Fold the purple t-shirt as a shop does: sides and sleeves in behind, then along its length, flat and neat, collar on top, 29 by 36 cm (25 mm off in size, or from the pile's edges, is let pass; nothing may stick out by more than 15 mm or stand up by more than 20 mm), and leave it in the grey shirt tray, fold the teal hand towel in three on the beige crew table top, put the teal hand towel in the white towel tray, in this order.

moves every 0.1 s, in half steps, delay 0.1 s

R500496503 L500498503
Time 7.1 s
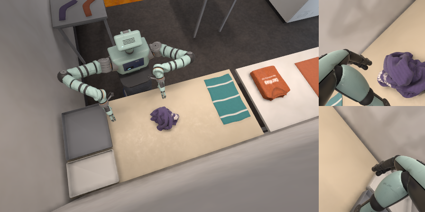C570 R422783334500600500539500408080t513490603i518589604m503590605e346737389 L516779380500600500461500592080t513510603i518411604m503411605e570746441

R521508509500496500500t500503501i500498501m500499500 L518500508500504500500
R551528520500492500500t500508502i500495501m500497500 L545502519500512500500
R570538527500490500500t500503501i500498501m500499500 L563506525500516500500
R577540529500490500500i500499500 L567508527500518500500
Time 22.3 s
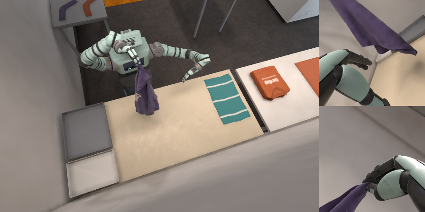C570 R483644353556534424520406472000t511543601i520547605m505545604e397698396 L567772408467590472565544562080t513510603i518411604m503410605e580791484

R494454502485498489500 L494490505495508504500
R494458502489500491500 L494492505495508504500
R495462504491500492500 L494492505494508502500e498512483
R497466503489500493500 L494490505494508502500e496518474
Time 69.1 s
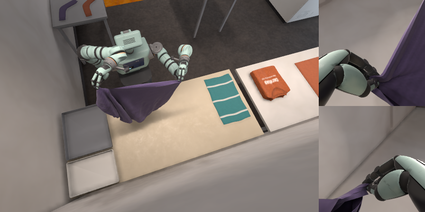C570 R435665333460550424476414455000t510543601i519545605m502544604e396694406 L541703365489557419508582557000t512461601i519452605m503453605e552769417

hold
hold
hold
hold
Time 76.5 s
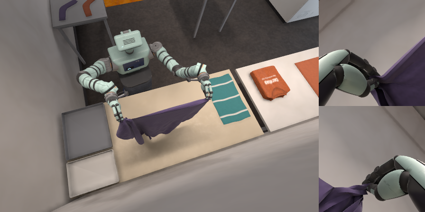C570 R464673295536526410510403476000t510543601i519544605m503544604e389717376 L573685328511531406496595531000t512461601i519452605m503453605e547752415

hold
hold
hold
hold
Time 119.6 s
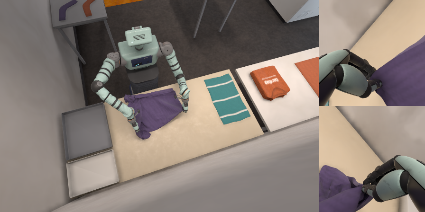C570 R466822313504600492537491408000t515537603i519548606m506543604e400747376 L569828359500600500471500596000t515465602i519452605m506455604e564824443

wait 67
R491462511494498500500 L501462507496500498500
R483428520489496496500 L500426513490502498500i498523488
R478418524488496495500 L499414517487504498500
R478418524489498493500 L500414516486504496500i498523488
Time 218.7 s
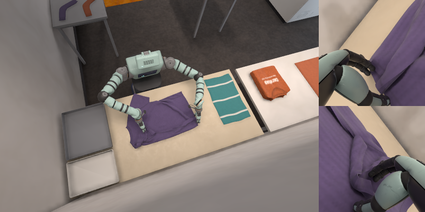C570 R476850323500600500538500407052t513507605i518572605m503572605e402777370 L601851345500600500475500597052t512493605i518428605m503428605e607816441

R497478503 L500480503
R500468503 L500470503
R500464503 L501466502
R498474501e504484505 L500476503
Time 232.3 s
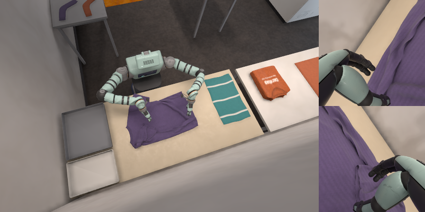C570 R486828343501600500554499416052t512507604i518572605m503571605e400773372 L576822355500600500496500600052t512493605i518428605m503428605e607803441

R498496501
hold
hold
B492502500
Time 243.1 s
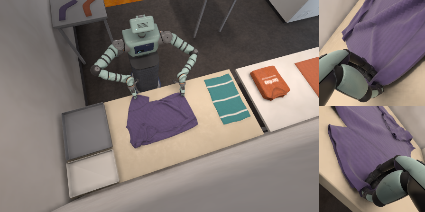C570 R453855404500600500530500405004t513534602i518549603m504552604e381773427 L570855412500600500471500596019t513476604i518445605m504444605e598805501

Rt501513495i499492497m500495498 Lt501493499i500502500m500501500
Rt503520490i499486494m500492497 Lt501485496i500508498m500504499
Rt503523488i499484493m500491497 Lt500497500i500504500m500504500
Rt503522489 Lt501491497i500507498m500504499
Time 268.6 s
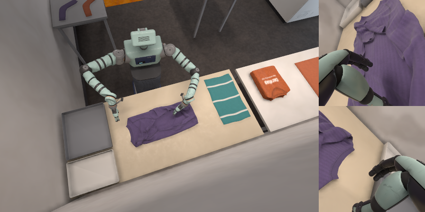C570 R424815340500600500512500401056t513505604i518574605m504574605e369755415 L555835359500600499574500567078t512506605i517415605m503415605e595800443

R554496493499492498500 L550496534501492502500 B503496478
R557496493500490500500 L550498534501490502500 B503496478
R559496495500490500500 L551498535500490500500 B503496477
R560496496500490500500 L552498537502492499500 B503495477
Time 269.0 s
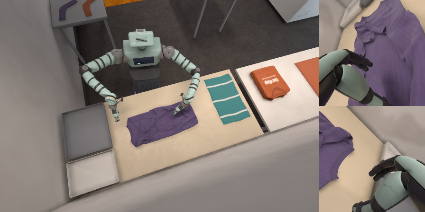C570 R425815339500600500513500401056t513505604i518574605m504574605e369755414 L555835359500600499574501568078t512506605i517415605m503415605e596798442

R560498496499490498500 L552496537502492499500 B503495477
R556498494499490498500 L550496536500490500500 B503496477
R556498494500492500500 L548498535500490500500 B502496477
R556496494500492500500 L550498534501492502500 B502496478
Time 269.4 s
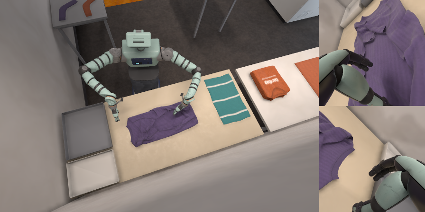C570 R425815339500600500513500401056t513505604i518574605m504574605e368756413 L555835359500600499574500568078t512506605i517415605m503415605e597795442

R551496495499492498500 L547496533501492502500 B503496479
R551496495499492498500 L543498532502492499500 B503496479
R547498494500492500500 L540498529502492499500 B502496480
R543498498500492500500 L539496527500494500500 B502496482
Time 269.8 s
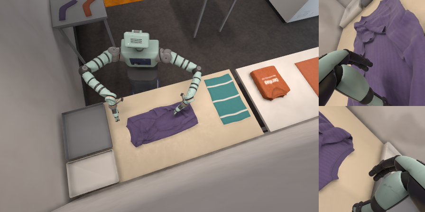C570 R425815339500600500512500401056t513505604i518574605m504574605e368756413 L555835359500600500574500568078t512506605i517415605m503415605e597791442

R538496499499494498500e530498480 L536496527500494500500 B502497484
R536496499499494498500 L532496525500494500500 B502497485
R533498498498494501500 L529498522500494500500 B502498486
R527500498500496500500 L524498519 B502498488
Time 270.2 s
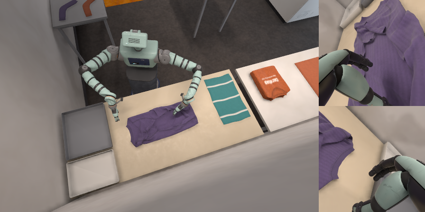C570 R424815340500600500513500401056t513505604i518574605m504574605e368756414 L555835359500600500574501567078t512506605i517415605m503415605e597787442

R523496496500496500500 L520496514502496499500 B501498491
R517496498 L516496513 B501498493
R513496502499498498500 L510496512500498500500 B501499494
R507496502499498498500 L507496508 B500500496
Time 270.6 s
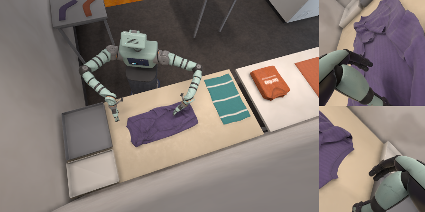C570 R424815339500600500512500401056t513505604i518574605m504574605e368756414 L554835359500600500574500567078t512506605i517415605m503415605e596784442

hold
L501498504
R500498503
hold
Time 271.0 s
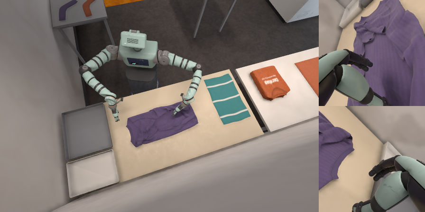C570 R425815340500600500512500401056t513505604i518574605m504574605e368756414 L555835359500600500574500567078t512506605i517415605m503415605e596784442

hold
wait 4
Re500506497 Le499504496
Re500510497 Le500506497
R498494501e499510496 L498494501e500506497
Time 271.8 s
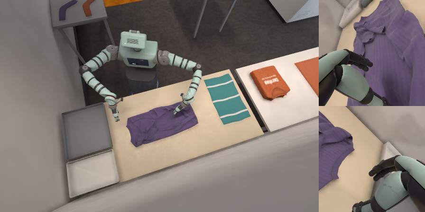C570 R425815340500600500512500401056t513505604i518574605m504574605e368757414 L555836359500600500574500567078t512506605i517415605m503415605e596784442

Re499508496 Le500504497
R498496504e497512497 L498494504e500506497
Re497512497 Le500504497
Re499512496 Le500504497
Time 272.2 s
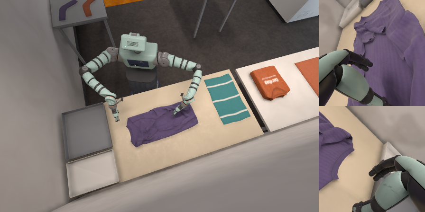C570 R425815340500600500512500401056t513505604i518574605m504574605e367759414 L555835359500600500574500567078t512506605i517415605m503415605e596784442

Re498516494 Le500506494
Re498516494 Le499504496
Re498516494 Le499504498
Re499514496 Le497502497
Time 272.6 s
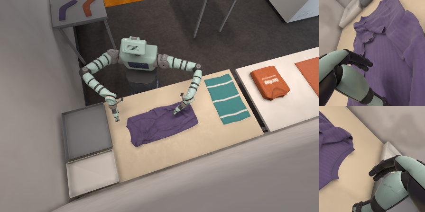C570 R425815339500600500512500401056t513505604i518574605m504574605e366761413 L555835359500600500574500567078t512506605i517415605m503415605e596784442

Re498520494 Le496500495
Re498520494 Le495492497
Re498518494 Le490482498
Re499522493 L498496507e478460495
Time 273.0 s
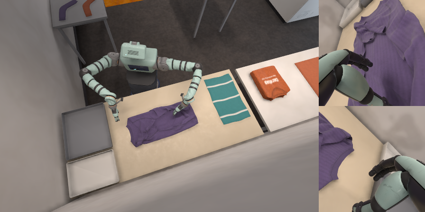C570 R425815340500600500512500401056t513505604i518574605m504574605e365765412 L555835359500600500574500567078t512506605i517415605m503415605e595780442

Re499522493 Le461434491
Re498520494 Le462450493
Re499522493 L500494506e476482497
Re499522493 Le485500497
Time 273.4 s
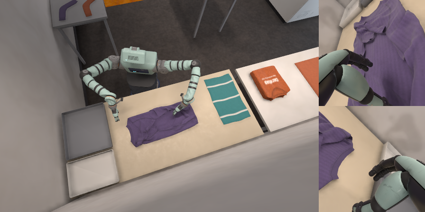C570 R424815340500600500512500401056t513505604i518574605m504574605e364770412 L554835359500600500574500567078t512506605i517415605m503415605e587769441

Re499520493 Le490508498
Re499520493 Le494516500
Re501518492 Le500522500
Re501518492 Le502526499
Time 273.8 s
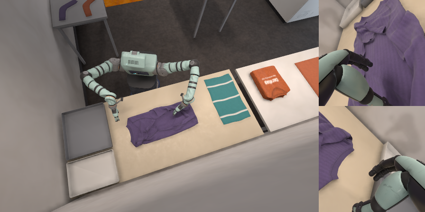C570 R425815340500600500512500401056t513505604i518574605m504574605e363774411 L555835359500600500574500567078t512506605i517415605m503415605e585771442

R498498501e502516493 L500498503e502524499
Re501516492 Le503524497
hold
R498498504e500512494 Le503518495
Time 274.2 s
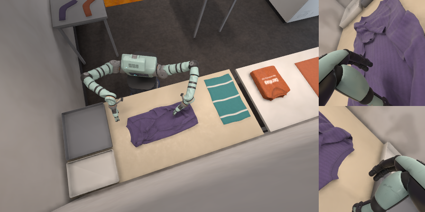C570 R425814339500600500512500401056t513505604i518574605m504574605e363776410 L555835359500600500574500567078t512506605i517415605m503415605e585774443

Re502512493
hold
hold
hold
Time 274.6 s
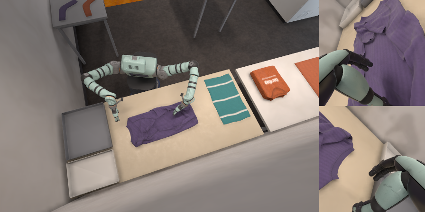C570 R425815340500600500512500401056t513505604i518574605m504574605e363777410 L555835359500600500574500567078t512506605i517415605m503415605e585776444

hold
hold
hold
R494500502500508500500 L457498490500496500500e516536476
R491498505500514500500 L414500476500494500500i500501500e530572448
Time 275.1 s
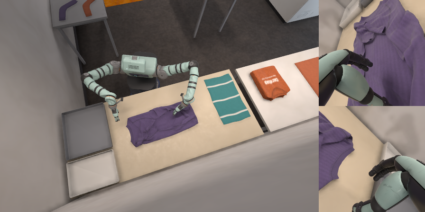C570 R425815340500600500511500401056t513505604i518574605m504574605e363777410 L553835358500600500574500568078t512506605i517415605m503415605e586778442

R491498505500516500500 L403500473500494500500m500501500e538614425
R493498504500516500500 L411496473500490500500t500499500e535654409
R492498507500516500500 L420494474498488501500t500496501i500503501e508644398
R492498507500516500500 L418496472498488501500t500499500i500501500m500501500
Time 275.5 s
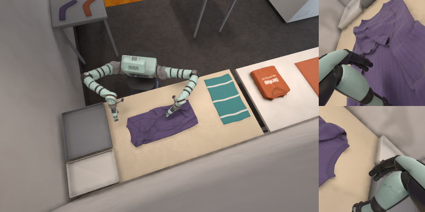C570 R423815340500600500498500400056t513505604i518574605m504574605e364775411 L531836351500600501569499573076t512505605i517417605m503416605e592805424

R490496506500518500500 L415496475497490500500
R490498506500518500500 L420498477497492500500
R490498506500516500500 L426498479498492501500t500497500i500502500m500502500
R492498507500516500500 L432498479498490501500t501500500i501500500m500501500
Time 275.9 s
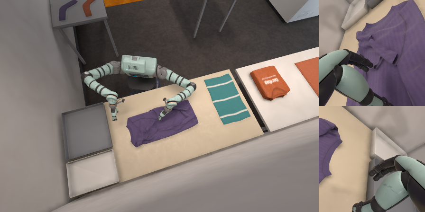C570 R421815341500600500484500401056t513505604i518574605m504574605e365773411 L514835344500600500563500577074t512504605i517418605m503417605e583814406

R492498507498516501500 L438498480500490500500
R492498507498516501500 L442498481500492500500t500501500i500499500
R491498505500518500500 L446500483498492501500
R492496507500518500500 L450500485498492501500t500499500i500501500m500501500
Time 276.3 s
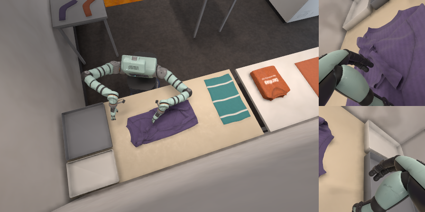C570 R419815342500600499473499404056t513505604i518574605m504574605e366771412 L502836340500600501558499581074t513504605i518417605m503417605e574816395

R492498507500516500500 L457500487498492501500t500497501i500503501
R494498505500516500500 L464498489498490501500t500500499i500501500
R495496504 L468498490500490500500t500497500i500502500m500501500
L472500492500492500500t500490501i500506501m500504500
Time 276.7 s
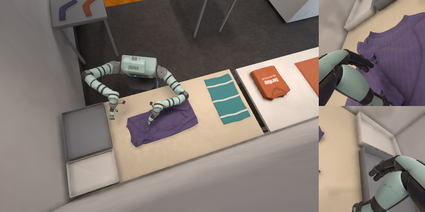C570 R418815343500600500461500408056t513505604i518574605m504574605e368770412 L492836336500600501552499586070t513502605i518420606m503418605e566816389

L476500494498492501500t499500500i500499500m500501500
L482500494497492500500t500503499i500498499
R500498503 L488510495500494500500i500497499
L492524497
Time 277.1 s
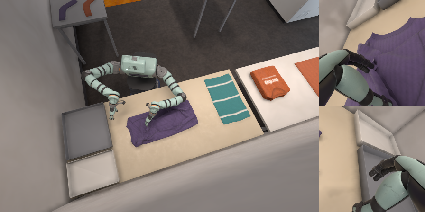C570 R418815343500600500461500408056t513505604i518574605m504574605e368770412 L488838334500600500547500588069t513501605i518420605m503420605e563817386

L495540497
L495550494
L498546494
L500534494
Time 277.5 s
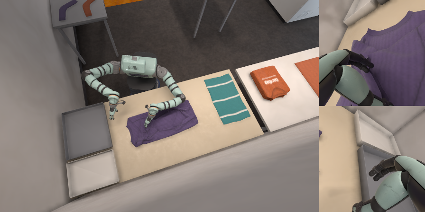C570 R418815342500600500461500408056t513505604i518574605m504574605e368770412 L487848332500600501547500588070t513502604i518419605m503419605e562823386

L506518492
L511506491
L516498489
L522498486
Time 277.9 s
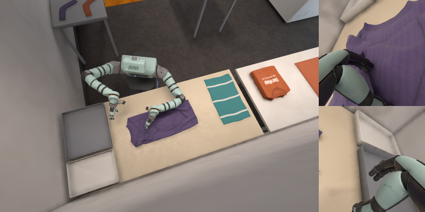C570 R418815343500600500461500408056t513505604i518574605m504574605e368770412 L489851330500600500547500588070t513502604i518419605m503419605e563825387

L530498482
L533498480
L534496481
L534496481
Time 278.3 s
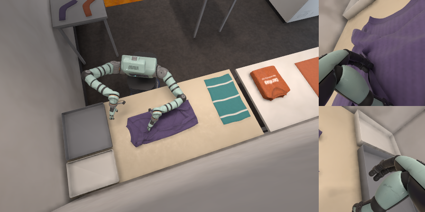C570 R418815343500600500461500408056t513505604i518574605m504574605e368770412 L497851325500600501547500588070t513502604i518419605m503419605e566825389

L534498481
L533498483
L530498485
L526496488
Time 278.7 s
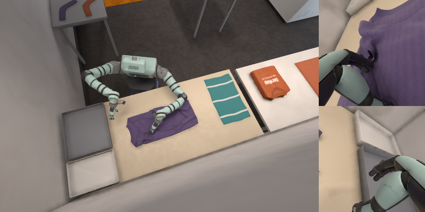C570 R418815343500600500461500408056t513505604i518574605m504574605e368770412 L503851322500600501547500588070t513502604i518419605m503419605e568825391

L519496492
L510496494t500498500i500502500m500501500
L505488496499506498500t500494501i500503500
L499478498499514498500t500497500i500501500m500502500
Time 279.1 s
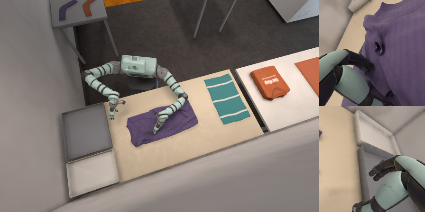C570 R418815343500600500461500408056t513505604i518574605m504574605e368770412 L507851319500600500548500587067t513500604i518421605m503420605e568825391

L493462498500516500500t500495500i500502500
L492446497500516500500t500488500i500508501m500504500
L489434496500518500500t500499500i500501500m500501500
L485426497500518500500t500491500i500506500m500504500
